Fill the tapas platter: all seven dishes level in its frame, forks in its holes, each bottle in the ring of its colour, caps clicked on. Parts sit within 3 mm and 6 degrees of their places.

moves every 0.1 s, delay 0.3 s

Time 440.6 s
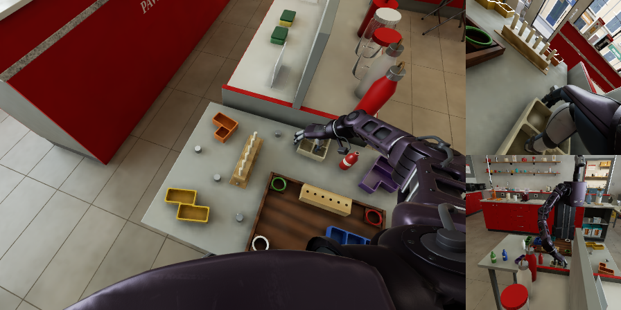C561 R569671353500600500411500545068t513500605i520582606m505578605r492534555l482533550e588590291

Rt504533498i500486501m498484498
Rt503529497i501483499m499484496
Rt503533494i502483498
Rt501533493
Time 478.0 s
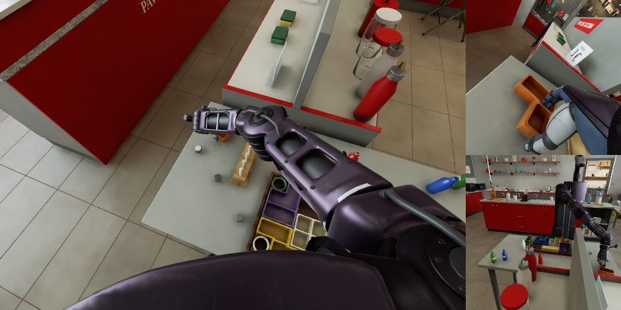C561 R491669368500600500559500581054t513506605i519573606m504572606r492534556l482533550e519588309

Rt501533494i501483498m500484496
Rt500533494m500484495
Rt499533494
hold
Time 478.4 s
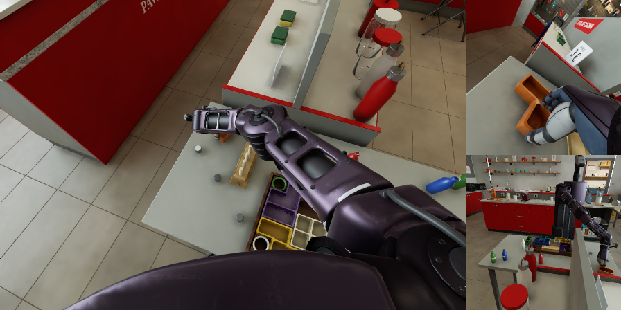C561 R491669368500600500559500581045t515511607i520569606m502568606r492534556l482533550e519587310

Rm501484496
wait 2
R499501499
Re501508496
Re503511494
Re504513493
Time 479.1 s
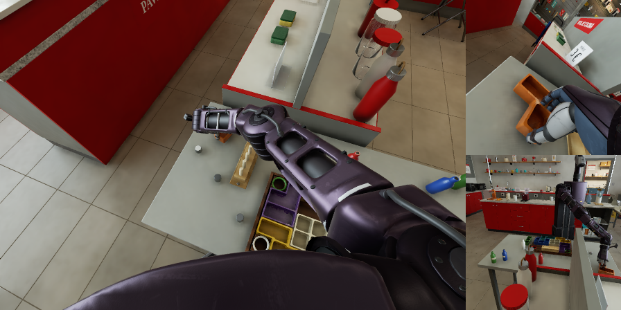C561 R491669368500600500559500581045t514511607i521568606m502568606r492534556l482533550e519587310

Re503512493
Re502512493
R500500499e502511493
R500495499e508507497
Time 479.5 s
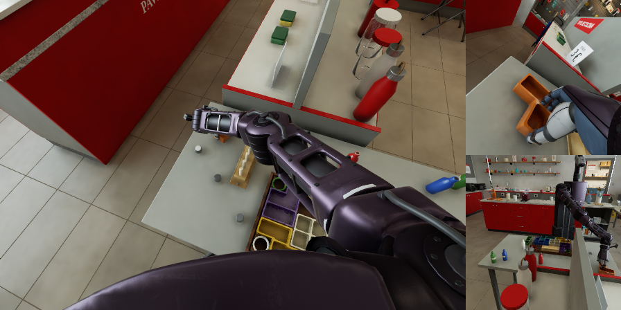C561 R491669368500600500559500581045t513511607i521568606m502568606r492534556l482533550e520591308

R502486498501499500500e519502504
R507473495501493500500e542496512
R514462490500487500500
R522455483500480500500
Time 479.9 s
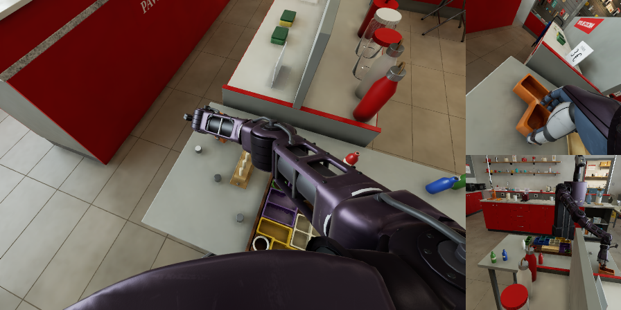C561 R491668368500600500559500581045t513511607i521568606m502568606r492534556l482533550e524594307

R531451477500472500500
R538454473500465500500
R541469470499463500500
R541483469499462500500
